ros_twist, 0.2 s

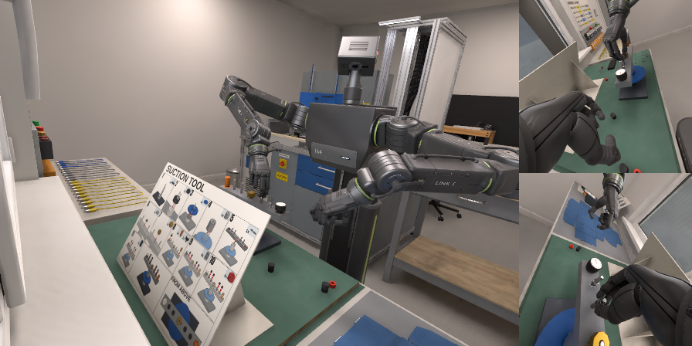R 440 -33 988, 0 0 -100, 55 84 0, 7, tips 13 29 104, 20 49 106, 5 48 105, -8 35 53, -17 34 47. L 440 211 982, -21 -15 -96, -57 82 0, 17, tips 14 -19 90, 14 -60 92, 5 -37 62, -8 -34 55, -18 -33 50. Base. Camera 998 533 1273, -66 -70 -27, -74 67 8

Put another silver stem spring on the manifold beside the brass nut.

right_twist: {linear: {x: -0.002, y: 0.000, z: -0.033}, angular: {x: -0.02, y: -0.03, z: 0.00}}
right_gripper: {position: 0.003}
right_thumb: {thumb_x: 0.000, thumb_y: 0.000, thumb_z: 0.000}
right_index: {index_x: 0.000, index_y: 0.000, index_z: 0.000}
right_middle: {middle_x: 0.000, middle_y: 0.000, middle_z: 0.000}
right_ring: {ring_x: 0.000, ring_y: 0.000, ring_z: 0.000}
right_little: {little_x: 0.000, little_y: 0.000, little_z: 0.000}
left_twist: {linear: {x: 0.000, y: 0.000, z: 0.000}, angular: {x: 0.00, y: 0.00, z: 0.00}}
left_gripper: {position: 0.017}
left_thumb: {thumb_x: 0.000, thumb_y: 0.000, thumb_z: 0.000}
left_index: {index_x: 0.000, index_y: 0.000, index_z: 0.000}
left_middle: {middle_x: 0.000, middle_y: 0.000, middle_z: 0.000}
left_ring: {ring_x: 0.000, ring_y: 0.000, ring_z: 0.000}
left_little: {little_x: 0.000, little_y: 0.000, little_z: 0.000}
cmd_vel: {linear: {x: 0.000, y: 0.000}, angular: {z: 0.00}}
